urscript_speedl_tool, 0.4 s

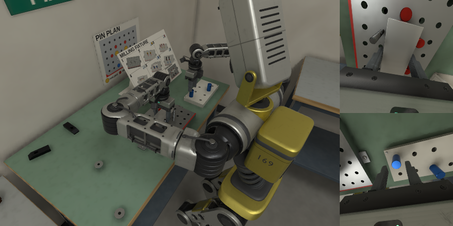R 139 651 926, 0 100 0, 54 0 84, 42. L -23 676 712, 1 100 0, -85 1 53, 58. Base. Camera 740, 2 67 74, 100 -2 0

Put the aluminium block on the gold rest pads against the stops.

speedl(in_tool([0.000, 0.000, 0.000, 0.00, 0.00, 0.00]), a=5) # right
rq_move(159) # right
speedl(in_tool([0.000, 0.000, 0.015, -0.01, 0.00, 0.00]), a=5) # left
rq_move(79) # left
set_base([0.000, 0.000, 0.000])
